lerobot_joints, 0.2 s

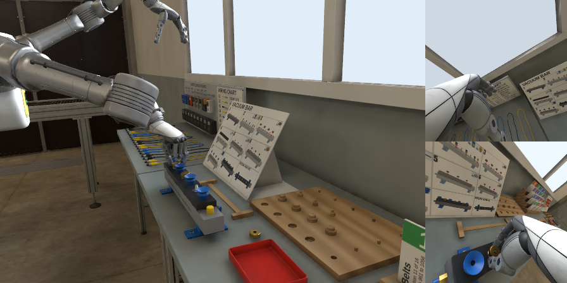R joints 50 62 -74 132 40 -111 140, 520 -311 92, -1 -1 -100, 47 -88 0, 11, tips 15 31 134, 19 68 136, 7 48 68, -11 47 60. L joints 111 37 -67 70 -102 90 -123, 674 -30 506, 0 0 -100, -100 0 0, 104, tips 9 10 133, 25 -112 135, 6 -113 135, -11 -113 131. Torso joints 760. Camera 85 -1242 415, 51 82 -24, 84 -54 -5
{"right_j1.pos": 49.7, "right_j2.pos": 62.3, "right_j3.pos": -73.9, "right_j4.pos": 132.5, "right_j5.pos": 40.3, "right_j6.pos": -111.1, "right_j7.pos": 140.4, "right_grip.pos": 10, "right_thumb_x.pos": 15.4, "right_thumb_y.pos": 31.4, "right_thumb_z.pos": 133.8, "right_index_x.pos": 18.6, "right_index_y.pos": 68.3, "right_index_z.pos": 135.7, "right_middle_x.pos": 7.0, "right_middle_y.pos": 48.3, "right_middle_z.pos": 67.8, "right_ring_x.pos": -10.8, "right_ring_y.pos": 46.7, "right_ring_z.pos": 60.3, "left_j1.pos": 111.1, "left_j2.pos": 36.6, "left_j3.pos": -67.4, "left_j4.pos": 69.7, "left_j5.pos": -101.8, "left_j6.pos": 89.5, "left_j7.pos": -123.4, "left_grip.pos": 100, "left_thumb_x.pos": 8.8, "left_thumb_y.pos": 9.9, "left_thumb_z.pos": 133.1, "left_index_x.pos": 24.9, "left_index_y.pos": -112.5, "left_index_z.pos": 134.8, "left_middle_x.pos": 6.5, "left_middle_y.pos": -112.6, "left_middle_z.pos": 135.3, "left_ring_x.pos": -11.4, "left_ring_y.pos": -113.2, "left_ring_z.pos": 131.3, "t1.pos": 759.7}

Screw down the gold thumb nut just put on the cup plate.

{"right_j1.pos": 49.7, "right_j2.pos": 62.3, "right_j3.pos": -73.8, "right_j4.pos": 132.4, "right_j5.pos": 40.4, "right_j6.pos": -111.1, "right_j7.pos": 140.4, "right_grip.pos": 0, "right_thumb_x.pos": 15.4, "right_thumb_y.pos": 30.4, "right_thumb_z.pos": 133.8, "right_index_x.pos": 19.6, "right_index_y.pos": 68.3, "right_index_z.pos": 135.7, "right_middle_x.pos": 7.0, "right_middle_y.pos": 48.1, "right_middle_z.pos": 68.0, "right_ring_x.pos": -10.8, "right_ring_y.pos": 46.0, "right_ring_z.pos": 60.6, "left_j1.pos": 111.1, "left_j2.pos": 36.6, "left_j3.pos": -67.4, "left_j4.pos": 69.7, "left_j5.pos": -101.8, "left_j6.pos": 89.5, "left_j7.pos": -123.4, "left_grip.pos": 100, "left_thumb_x.pos": 8.8, "left_thumb_y.pos": 9.9, "left_thumb_z.pos": 133.1, "left_index_x.pos": 24.9, "left_index_y.pos": -112.5, "left_index_z.pos": 134.8, "left_middle_x.pos": 6.5, "left_middle_y.pos": -112.6, "left_middle_z.pos": 135.3, "left_ring_x.pos": -11.4, "left_ring_y.pos": -113.2, "left_ring_z.pos": 131.3, "t1.pos": 759.8}
